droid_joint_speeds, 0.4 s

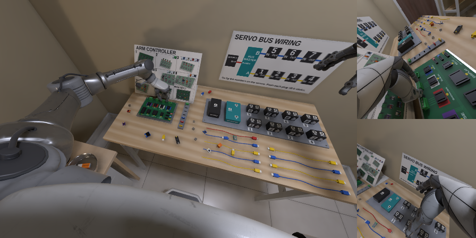R joints 55 94 -44 98 -71 57 -166, 584 -367 389, -5 29 -95, 99 17 0, 104, tips 9 -10 133, 25 112 135, 6 113 135, -11 113 131. L joints 52 50 -55 77 105 -62 -64, 674 256 35, 0 -2 -100, -8 100 -2, 9, tips 16 -32 134, 18 -67 135, 7 -49 68, -11 -47 60. Torso joints 761. Base. Head 14 54. Camera 126 17 650, 56 14 -82, 25 -97 0

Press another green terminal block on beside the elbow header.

[0.00, 0.00, 0.00, 0.00, 0.00, 0.00, 0.00, 0.00, 0.000, 0.000, 0.000, 0.000, 0.000, 0.000, 0.000, 0.000, 0.000, 0.000, 0.000, 0.000, 0.05, 0.05, 0.02, 0.11, -0.01, -0.02, 0.12, 0.85, -0.001, 0.010, 0.000, 0.000, -0.010, 0.000, 0.000, 0.000, 0.000, 0.000, 0.000, 0.000, 0.000, 0.000, 0.000, 0.000, 0.00, 0.00]
